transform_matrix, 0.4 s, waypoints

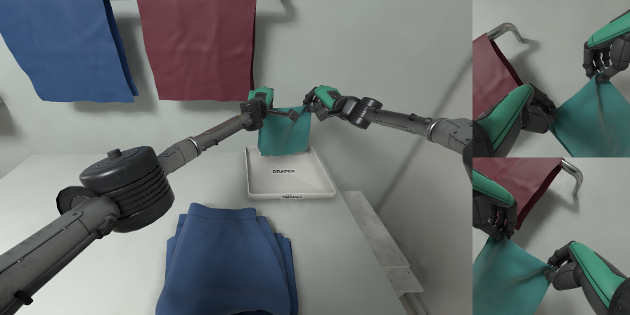R 832 -171 232, 63 27 -73, 69 25 68, 0, tips 17 43 123, 22 59 125, 4 57 125, -12 51 120, -28 54 109. L 815 -31 230, 66 -14 -74, -73 9 -67, 0, tips 16 -44 122, 20 -58 126, 4 -53 125, -12 -49 121, -27 -51 109. Base. Head 6 31. Camera 135 9 533, 79 8 -61, 10 -100 -1
right matrix: -0.369 0.688 0.625 0.832 0.929 0.253 0.270 -0.171 0.027 0.681 -0.732 0.232; gripper: 0.000; thumb: 0.017 0.043 0.123; index: 0.022 0.059 0.125; middle: 0.004 0.057 0.125; ring: -0.012 0.051 0.120; little: -0.028 0.054 0.109
left matrix: -0.160 -0.732 0.662 0.815 -0.986 0.092 -0.137 -0.031 0.040 -0.675 -0.737 0.230; gripper: 0.000; thumb: 0.016 -0.044 0.122; index: 0.020 -0.058 0.126; middle: 0.004 -0.053 0.125; ring: -0.012 -0.049 0.121; little: -0.027 -0.051 0.109
base: 0.000 0.000 0.000
head: 0.100 0.549

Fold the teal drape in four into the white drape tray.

right matrix: -0.372 0.694 0.617 0.832 0.928 0.257 0.270 -0.171 0.028 0.673 -0.739 0.232; thumb: 0.018 0.065 0.112; index: 0.020 0.043 0.119; middle: 0.005 0.049 0.121; ring: -0.013 0.052 0.121
left matrix: -0.160 -0.741 0.653 0.815 -0.986 0.092 -0.137 -0.032 0.042 -0.666 -0.745 0.229; thumb: 0.018 -0.065 0.111; index: 0.020 -0.039 0.119; middle: 0.005 -0.047 0.121
